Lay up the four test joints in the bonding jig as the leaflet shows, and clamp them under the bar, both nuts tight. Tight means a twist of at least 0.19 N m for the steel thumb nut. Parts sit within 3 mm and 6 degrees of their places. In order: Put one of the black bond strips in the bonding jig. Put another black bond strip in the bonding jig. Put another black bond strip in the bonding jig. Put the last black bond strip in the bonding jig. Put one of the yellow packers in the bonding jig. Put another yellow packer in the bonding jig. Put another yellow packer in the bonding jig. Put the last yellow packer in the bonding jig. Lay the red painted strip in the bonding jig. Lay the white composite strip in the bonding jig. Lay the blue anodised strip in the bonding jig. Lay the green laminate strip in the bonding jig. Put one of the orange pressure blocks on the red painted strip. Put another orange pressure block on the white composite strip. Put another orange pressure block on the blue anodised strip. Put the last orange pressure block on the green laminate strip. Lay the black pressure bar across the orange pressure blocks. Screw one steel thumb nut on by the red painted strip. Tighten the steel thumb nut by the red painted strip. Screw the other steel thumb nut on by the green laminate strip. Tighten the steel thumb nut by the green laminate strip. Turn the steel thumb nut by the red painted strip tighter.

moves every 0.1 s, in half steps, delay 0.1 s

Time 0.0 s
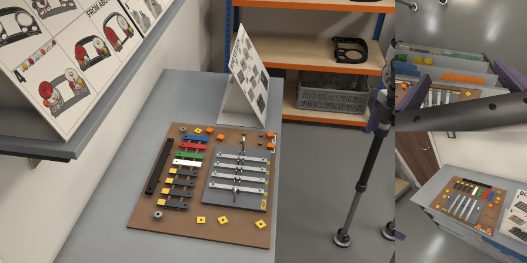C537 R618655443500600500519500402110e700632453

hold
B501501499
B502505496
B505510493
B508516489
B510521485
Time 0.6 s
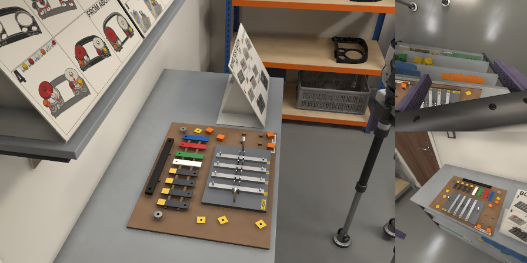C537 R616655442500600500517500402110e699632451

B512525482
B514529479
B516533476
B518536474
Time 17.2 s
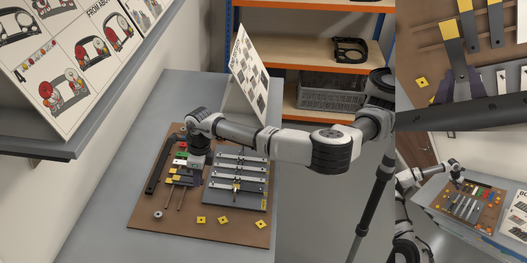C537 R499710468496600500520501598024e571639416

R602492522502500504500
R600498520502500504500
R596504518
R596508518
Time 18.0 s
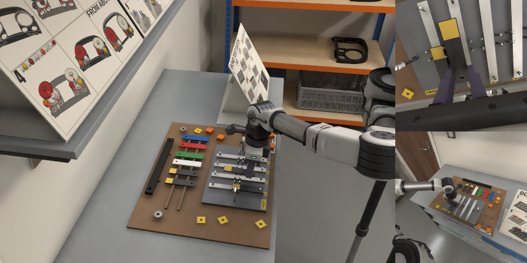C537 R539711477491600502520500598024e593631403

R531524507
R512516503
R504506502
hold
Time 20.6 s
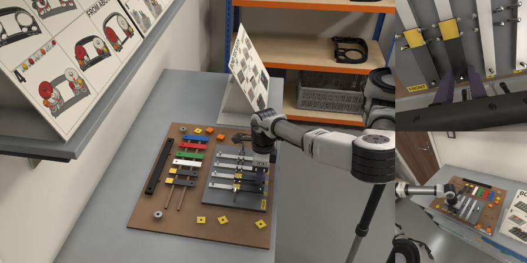C537 R546719477500600500520500598028e591633404

hold
hold
R498488500
R492474501
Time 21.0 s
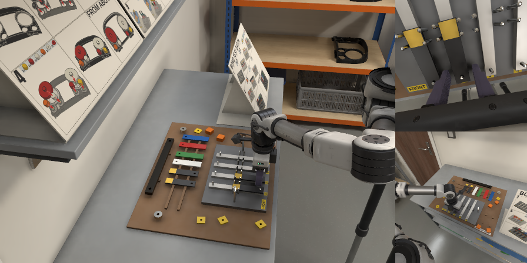C537 R546719477500600500520500598038e591633404

R468466499
R435466495
R409474495
R396482499
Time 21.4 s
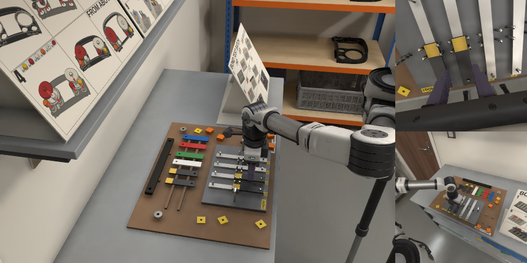C537 R537712477500600500520500598038e589631405

R392490499
R389496497
R389500497500498502500
R388504499
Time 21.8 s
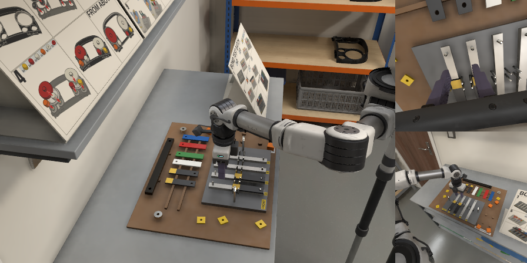C537 R513710476501600500520500598038e577633412

R394508503
R406516506
R430524504
R458528501
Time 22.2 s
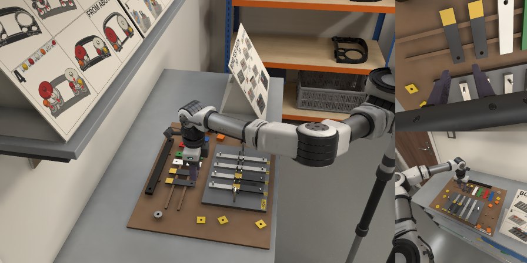C537 R492712477501600500519499598038e565639422

R480522500
hold
hold
hold
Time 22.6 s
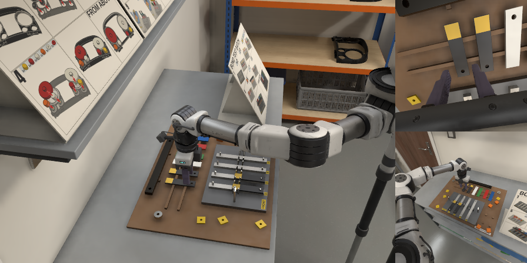C537 R488716477500600500519500598038e562642426

hold
R504514500
R506526498
R504532498
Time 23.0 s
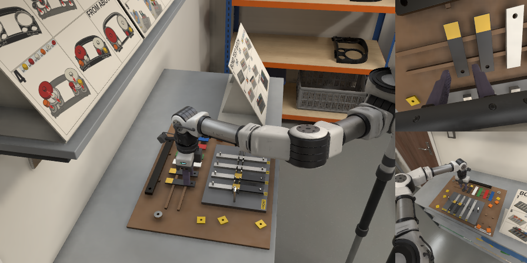C537 R489718477500600500519500598038e562642426

R502526500
R502520502
R502512502
hold
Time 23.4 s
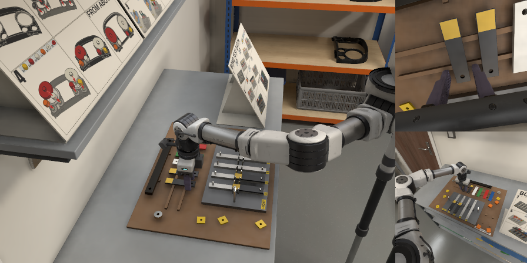C537 R489723477500600500519500598038e561645425

R500504500
R500504500500500498477
hold
R500504500500500500500
hold
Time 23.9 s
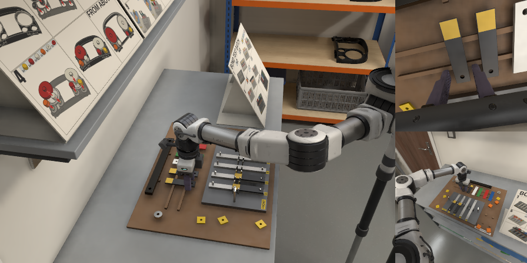C537 R489723477500600500519500598038e561645425

hold
hold
hold
hold
hold
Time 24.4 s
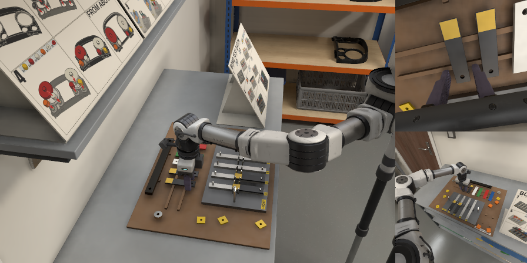C537 R489723477500600500519500598034e561645425

hold
hold
hold
R500488500
R504472502
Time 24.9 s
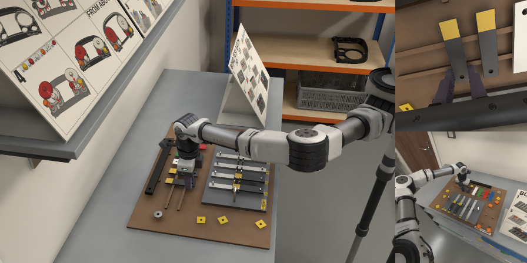C537 R489722477500600500519500598024e561645425

R525454506500500502500
R551448510500500504500
R574452516500500506500
R588466521502500506500
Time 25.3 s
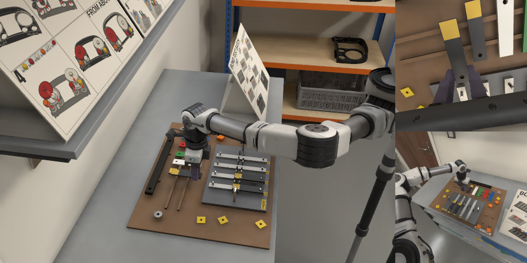C537 R497713478497600500519500598024e565639422

R594476522502500506500e551472460
R598484520502500506500e549478464
R600494516e547482466
R601504514500500502500
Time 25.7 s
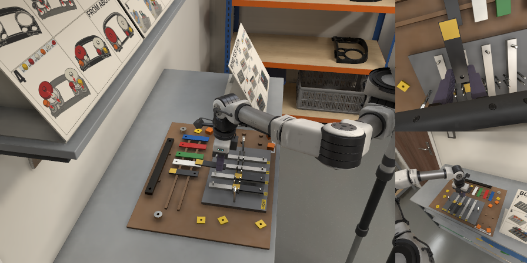C537 R517708483492600501519500598024e576632414

R600508520
R596510524
R590514523
R582518517
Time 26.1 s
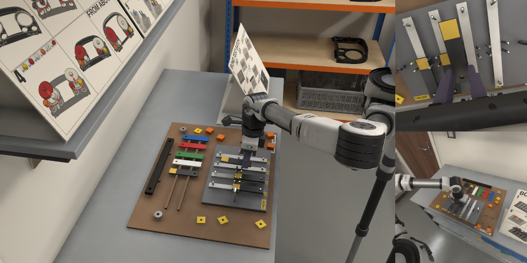C537 R538710487491600501519501598024e583629410

R557522511
R531526507
R510518503
hold
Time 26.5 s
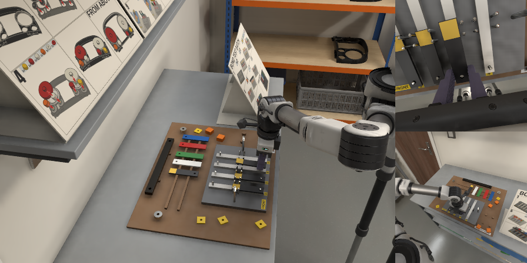C537 R548715489492600501519500598024e585629408

R500500500
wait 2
R502500500
hold
R500504500
R498510500
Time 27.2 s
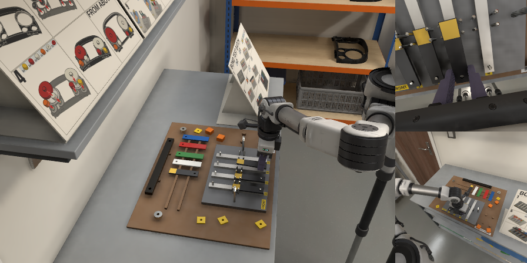C537 R549715489492600501519500598024e585629408

R498512500
R500512500
R500512500500500496500
R500516500499500486500
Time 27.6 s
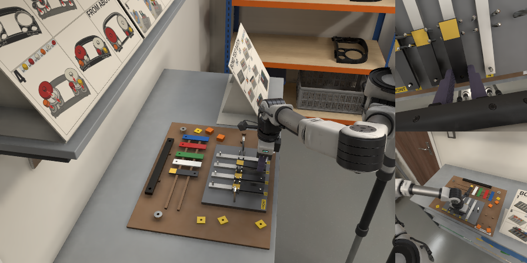C537 R548717489491600501519500598024e584630409

R498512500499500484500
hold
hold
R500500500500500500515
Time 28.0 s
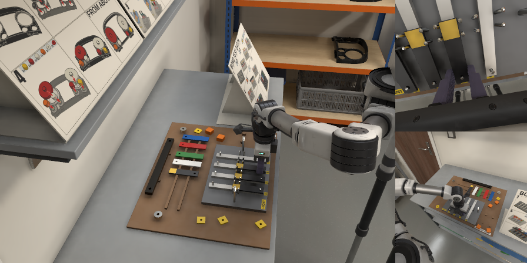C537 R548719489500600501519499598024e581632410

R500500500500500500514
hold
hold
hold
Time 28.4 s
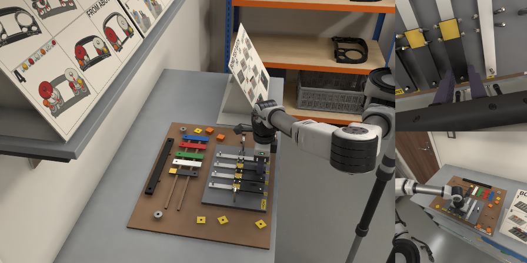C537 R548719489500600501519499598026e581632410

hold
hold
R496486500
R490470501
